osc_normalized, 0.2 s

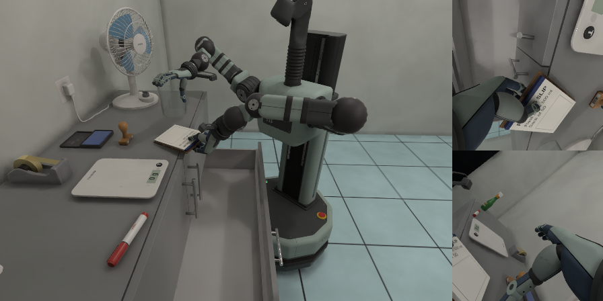R 493 -176 929, 60 19 -77, 74 22 63, 81, tips 13 -31 89, 17 110 90, 3 110 91, -11 111 88. L 505 -58 809, 23 -97 -12, 3 -12 99, 3, tips 16 -31 103, 20 -49 105, 1 -46 105, -10 -45 101. Camera 921 584 1236, -56 -64 -53, -75 67 -1

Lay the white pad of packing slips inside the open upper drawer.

[0.000, 0.000, 0.000, 0.000, 0.000, 0.000, -1.00, 0.000, 0.000, 0.000, 0.000, 0.000, 0.000, 0.000, 0.000, 0.000, 0.000, 0.000, 0.000, 0.001, 0.002, 0.133, 0.000, 0.000, 0.000, 1.00, 0.000, 0.000, 0.000, 0.000, 0.000, 0.000, 0.000, 0.000, 0.000, 0.000, 0.000, 0.000]
